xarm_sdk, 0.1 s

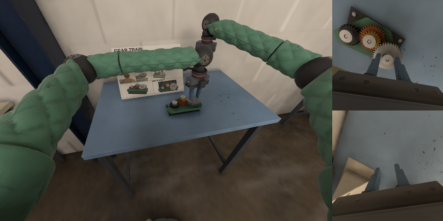R 941 -201 172, 0 0 -100, -47 -88 0, 35. L 688 -129 89, 0 0 -100, 51 -86 0, 35. Camera 149 1 482, 73 3 -68, 4 -100 0
right.set_servo_cartesian([941.2, -200.5, 172.4, -179.9, 0.2, -28.2])
right.set_gripper_position(272)
left.set_servo_cartesian([687.7, -128.9, 89.0, -179.7, -0.1, 30.5])
left.set_gripper_position(272)

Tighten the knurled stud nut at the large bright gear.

right.set_servo_cartesian([941.2, -200.6, 172.5, -179.9, 0.2, -28.1])
left.set_servo_cartesian([687.6, -129.4, 88.8, -179.9, -0.5, 57.4])
